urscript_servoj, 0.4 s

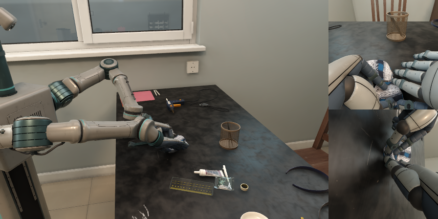R joints 104 -8 62 59 -63 -39 -23, 621 204 2, 50 -13 -86, 4 99 -13, 26, tips 55 104 74, 26 141 91, 4 150 97, -17 141 93, -39 120 81. L joints 137 72 29 124 21 67 -59, 565 297 14, 48 -32 -82, -54 -84 1, 4, tips 16 -31 122, 16 -64 122, 6 -37 87, -9 -31 78, -18 -32 71. Torso joints 618. Camera 890 -504 596, -36 83 -42, 92 39 -2
servoj([1.8074, -0.1440, 1.0796, 1.0270, -1.1068, -0.6731, -0.4036]) # right
rq_move(183) # right
set_thumb([0.055, 0.104, 0.074]) # right
set_index([0.026, 0.141, 0.091]) # right
set_middle([0.004, 0.150, 0.097]) # right
set_ring([-0.017, 0.141, 0.093]) # right
set_little([-0.039, 0.120, 0.081]) # right
servoj([2.3861, 1.2561, 0.5035, 2.1671, 0.3579, 1.1748, -1.0281]) # left
rq_move(244) # left
set_thumb([0.016, -0.031, 0.122]) # left
set_index([0.016, -0.064, 0.122]) # left
set_middle([0.006, -0.037, 0.087]) # left
set_ring([-0.009, -0.031, 0.078]) # left
set_little([-0.018, -0.032, 0.071]) # left
set_torso([0.618])

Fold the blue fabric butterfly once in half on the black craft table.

servoj([1.8034, -0.1567, 1.0748, 1.0120, -1.1031, -0.6935, -0.4075]) # right
rq_move(192) # right
set_thumb([0.055, 0.105, 0.074]) # right
set_index([0.032, 0.134, 0.099]) # right
set_ring([-0.017, 0.142, 0.093]) # right
servoj([2.3825, 1.2529, 0.5040, 2.1636, 0.3601, 1.1723, -1.0270]) # left
rq_move(255) # left
set_thumb([0.017, -0.053, 0.113]) # left
set_index([0.019, -0.045, 0.116]) # left
set_middle([0.006, -0.034, 0.082]) # left
set_ring([-0.009, -0.030, 0.073]) # left
set_little([-0.016, -0.031, 0.065]) # left
